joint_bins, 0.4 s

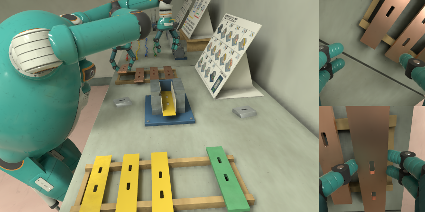R joints 125 1 -71 82 -86 92 115, 292 225 61, 0 0 -100, -99 12 0, 34, tips 0 -26 144, 12 25 146, -12 25 146. L joints 101 79 -59 99 -81 100 -112, 513 297 121, 0 0 -100, -92 -40 0, 74, tips 0 46 146, 12 -45 147, -12 -45 147. Torso joints 402. Base. Camera 305 -941 401, 11 90 -43, 99 -15 -5

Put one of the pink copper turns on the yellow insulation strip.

129 131 130 132 130 130 129 38 128 128 128 128 128 128 128 128 128 128 128 128 128 128 128 128 151 128 128 128 128 128 128 128 128 128 128 128 128 128
